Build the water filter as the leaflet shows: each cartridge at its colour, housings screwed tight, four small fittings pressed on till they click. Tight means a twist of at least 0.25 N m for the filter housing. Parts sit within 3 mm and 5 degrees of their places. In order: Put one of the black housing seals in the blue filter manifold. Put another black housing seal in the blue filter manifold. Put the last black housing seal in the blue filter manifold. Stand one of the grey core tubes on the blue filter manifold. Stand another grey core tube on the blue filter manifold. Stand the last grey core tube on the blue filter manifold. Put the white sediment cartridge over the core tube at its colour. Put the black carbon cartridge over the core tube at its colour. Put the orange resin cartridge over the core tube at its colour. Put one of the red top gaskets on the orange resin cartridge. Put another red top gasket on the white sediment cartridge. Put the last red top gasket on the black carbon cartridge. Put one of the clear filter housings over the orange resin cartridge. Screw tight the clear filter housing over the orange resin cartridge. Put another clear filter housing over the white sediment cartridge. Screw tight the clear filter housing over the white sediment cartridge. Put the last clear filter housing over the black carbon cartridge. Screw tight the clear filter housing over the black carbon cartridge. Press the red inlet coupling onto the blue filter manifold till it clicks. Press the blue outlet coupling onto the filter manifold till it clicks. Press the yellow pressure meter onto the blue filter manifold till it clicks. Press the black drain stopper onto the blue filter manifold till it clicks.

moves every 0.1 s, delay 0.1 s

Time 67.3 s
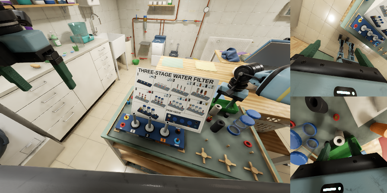C545 R611609345500600500422500563055e632545271 L436543303500600500600500507110e373518270 E503545

R499500501
hold
hold
R499507500
R498514501
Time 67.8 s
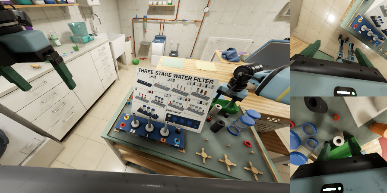C545 R611609345500600500422500563055e632546271 L436543303500600500600500507110e373518270 E503545

R499521501
R500523501
R501519501
R500512500500500500474
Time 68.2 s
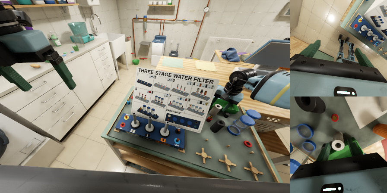C545 R611618346500600500422500563055e630549273 L436543303500600500600500507110e373518270 E503545

R500507500
hold
hold
hold
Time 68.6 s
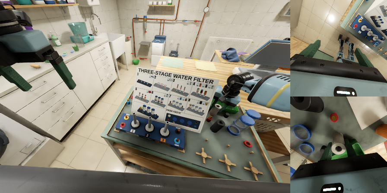C545 R611620346500600500422500563038e630550273 L436543303500600500600500507110e373518270 E503545

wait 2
R499490500
R498477500
R499460501
R500449499
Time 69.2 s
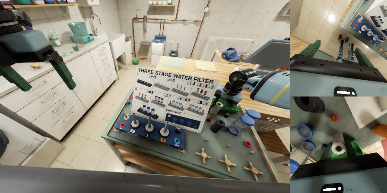C545 R610614346500600500422500563038e631548272 L436543302500600500600500507110e373518270 E503545

R497444495
R491445490
R483454479e507481488
R475465469e509486485
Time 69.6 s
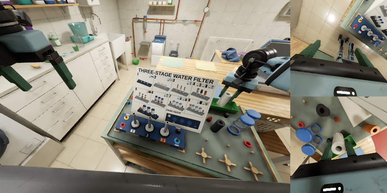C545 R608590343500600501422500563038e632541270 L436543303500600500600500507110e373518270 E503545

R468480462e510492483
R462490460
R458496462
R454497468
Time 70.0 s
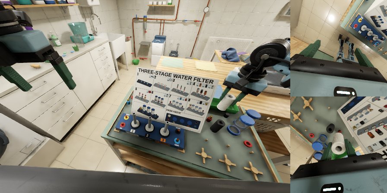C545 R594582327501600501422500563038e636536264 L436543303500600500600500507110e373518270 E503545

R450498475
R446499482
R445499491e480491528
R445499498e475491532
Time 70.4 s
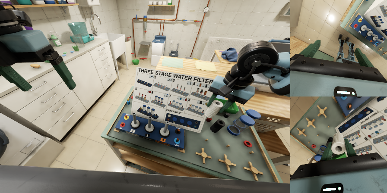C545 R572581317501600500422500563038e634535268 L436543302500600500600500507110e373518270 E503545

R444499501e469492535
R443500502e465493535
R443500503e461493534
R443498503e457493532
